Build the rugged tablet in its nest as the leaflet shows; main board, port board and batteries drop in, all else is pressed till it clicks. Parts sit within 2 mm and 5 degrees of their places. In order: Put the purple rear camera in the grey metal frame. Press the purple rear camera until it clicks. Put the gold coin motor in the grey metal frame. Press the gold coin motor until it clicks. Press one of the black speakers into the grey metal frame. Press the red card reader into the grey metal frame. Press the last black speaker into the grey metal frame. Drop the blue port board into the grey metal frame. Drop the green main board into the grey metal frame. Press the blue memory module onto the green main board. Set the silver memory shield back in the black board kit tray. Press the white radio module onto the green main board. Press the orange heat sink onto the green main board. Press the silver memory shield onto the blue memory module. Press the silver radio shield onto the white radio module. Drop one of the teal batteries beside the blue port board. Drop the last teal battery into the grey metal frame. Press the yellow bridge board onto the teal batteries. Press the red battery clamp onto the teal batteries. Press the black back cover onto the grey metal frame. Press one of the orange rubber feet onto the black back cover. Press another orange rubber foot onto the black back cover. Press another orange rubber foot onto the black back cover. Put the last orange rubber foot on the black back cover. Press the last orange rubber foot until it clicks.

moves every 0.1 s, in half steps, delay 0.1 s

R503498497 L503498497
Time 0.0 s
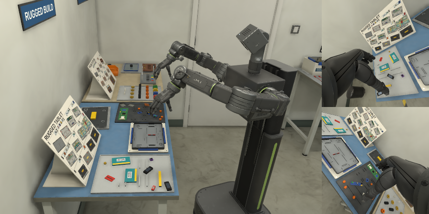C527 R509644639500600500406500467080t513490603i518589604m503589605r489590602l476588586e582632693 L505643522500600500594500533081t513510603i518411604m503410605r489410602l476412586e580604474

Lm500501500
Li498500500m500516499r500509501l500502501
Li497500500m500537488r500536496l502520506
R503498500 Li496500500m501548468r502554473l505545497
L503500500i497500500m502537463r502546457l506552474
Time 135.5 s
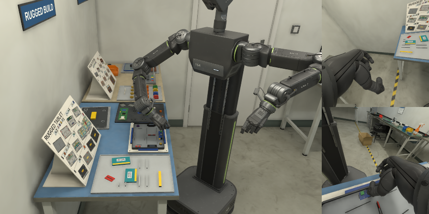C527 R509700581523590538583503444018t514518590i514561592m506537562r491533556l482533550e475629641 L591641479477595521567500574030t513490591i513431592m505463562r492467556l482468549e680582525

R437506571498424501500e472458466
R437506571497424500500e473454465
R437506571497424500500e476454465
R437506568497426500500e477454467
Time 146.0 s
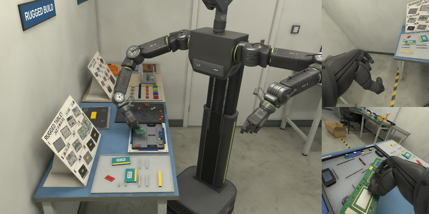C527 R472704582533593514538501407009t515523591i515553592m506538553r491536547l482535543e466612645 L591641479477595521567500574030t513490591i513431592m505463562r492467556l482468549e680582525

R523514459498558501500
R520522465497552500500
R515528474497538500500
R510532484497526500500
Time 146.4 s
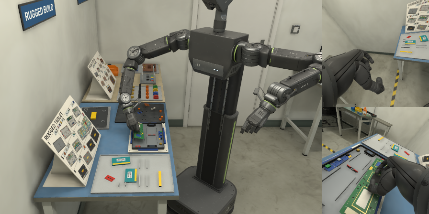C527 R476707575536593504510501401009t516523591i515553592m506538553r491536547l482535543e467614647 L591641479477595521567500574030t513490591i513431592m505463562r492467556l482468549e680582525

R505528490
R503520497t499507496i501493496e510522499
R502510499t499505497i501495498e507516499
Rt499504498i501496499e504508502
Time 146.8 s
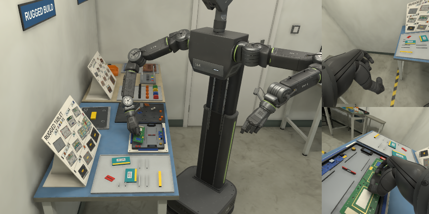C527 R476710574536593502505500400009t515523591i515553592m506538553r491536547l482535543e469618647 L591641479477595521567500574030t513490591i513431592m505463562r492467556l482468549e680582525

Ri501496498m500500501r500500501l500500501
Rt499503498
hold
hold
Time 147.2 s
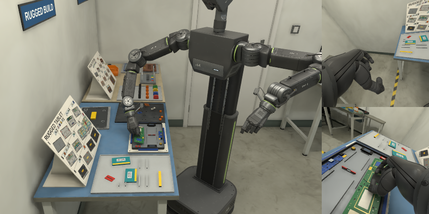C527 R476711574536593501504500400009t514524591i515554592m506538554r491536548l481535544e469618647 L591641479477595521567500574030t513490591i513431592m505463562r492467556l482468549e680582525

R501502502501500489500
R498502501502498477500
R500504500501496467500e520542483
R498504501500496466500
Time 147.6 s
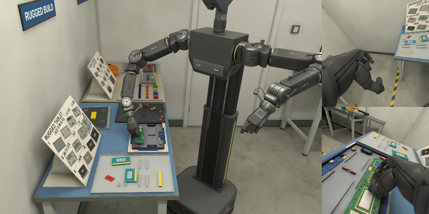C527 R476711574544590503505500400009t514524591i515554592m506538554r491536548l481535544e470621646 L591641479477595521567500574030t513490591i513431592m505463562r492467556l482468549e680582525

R497504503500498479500i501495498m500499501e519538489
R497504505501498492500t501504498i501494498
R495506507501500502500i501495498m500500499r500500499
R498508504t500503498i500495498m500500499
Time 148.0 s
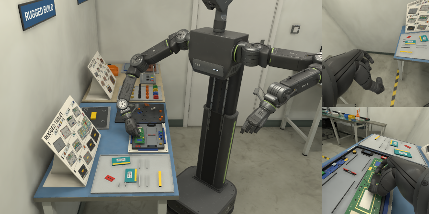C527 R476712574551586503506500400009t515524591i515554592m506537555r491536548l481535544e473625645 L591641479477595521567500574030t513490591i513431592m505463562r492467556l482468549e680582525

R500510503r500499500
R500508500m500500501
hold
R501502502
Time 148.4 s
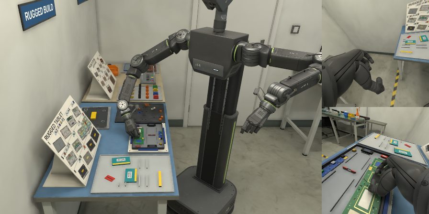C527 R476713574550586503506500400009t514524590i515554592m506537554r491535548l481535544e473626644 L591641479477595521567500574030t513490591i513431592m505463562r492467556l482468549e680582525

Rt500504498i501494497r500501500
Rt500505498i501493497m500500499
R501502502t501506497i502492496r500501499l500500499
Rt501507497m500500498
Rt501508496i502491495
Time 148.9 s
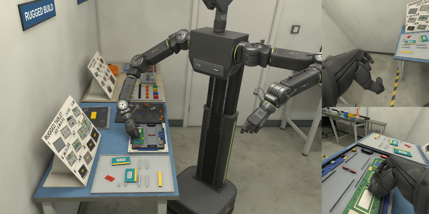C527 R476713574550586503506500400009t515524591i515553592m506537554r491536547l481535543e473626644 L591641479477595521567500574030t513490591i513431592m505463562r492467556l482468549e680582525

R503502503
R507500505t500509496i501490495
R511500504
R513500502
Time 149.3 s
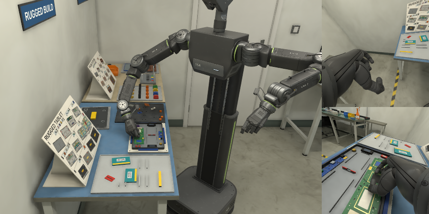C527 R476713574550586503506500400009t515524591i515553592m506537553r491536547l481535543e473626645 L591641479477595521567500574030t513490591i513431592m505463562r492467556l482468549e680582525

R510500499
R507500496t500507497i501492497
R506500495
R505500493i502491496
